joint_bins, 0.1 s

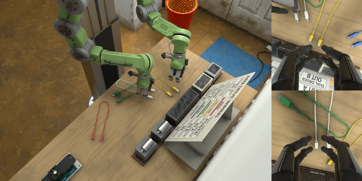R joints -25 -24 19 101 141 117 58, 321 -85 51, 2 0 -100, -31 95 0, 24, tips 18 -20 147, 18 20 147, -18 20 147, -18 -20 147. L joints -19 -9 14 104 142 125 82, 421 58 121, 12 -14 -98, -26 95 -16, 23, tips 18 20 147, 18 -20 147, -18 -20 147, -18 20 147. Torso joints 845. Base. Camera 790 -643 1240, -36 38 -85, 75 66 -3

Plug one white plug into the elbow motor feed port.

128 128 128 128 128 128 128 48 128 128 128 128 128 128 128 128 128 128 128 128 126 122 125 135 128 121 156 48 128 128 128 128 128 128 128 128 128 128 128 128 128 128 128 128
